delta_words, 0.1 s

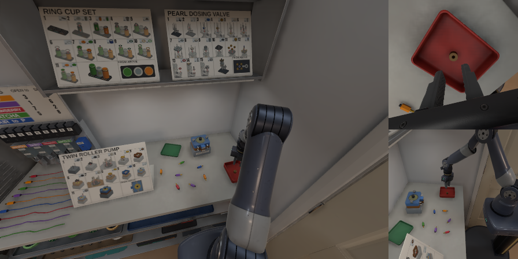R 274 676 507, 0 100 -1, 92 0 -38, 28. Base. Camera 774, 0 62 78, 100 0 0

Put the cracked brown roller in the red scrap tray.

R up 28 tipaway 0 B500500500
